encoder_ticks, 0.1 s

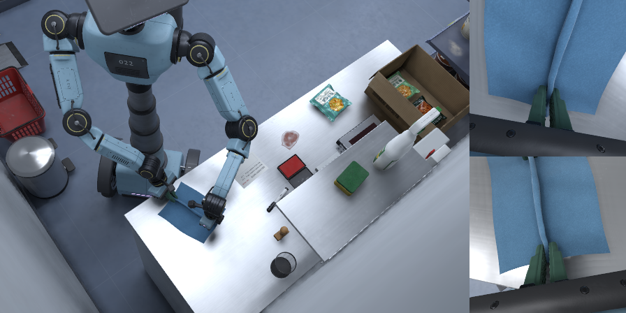R joints 56 -11 -105 59 -127 39 20, 393 203 927, 21 45 -87, 91 -41 0, 7. L joints 34 39 -43 69 -129 79 -98, 468 366 924, 0 0 -100, -91 41 0, 8. Torso joints 515. Camera 1000 320 2644, -44 6 -90, -11 99 12
2687,1927,851,2718,600,2488,2281,7,2431,2488,1557,2833,575,2948,931,8,515

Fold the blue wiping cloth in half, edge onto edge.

2701,1938,857,2748,600,2505,2291,5,2438,2497,1559,2853,581,2966,940,7,515
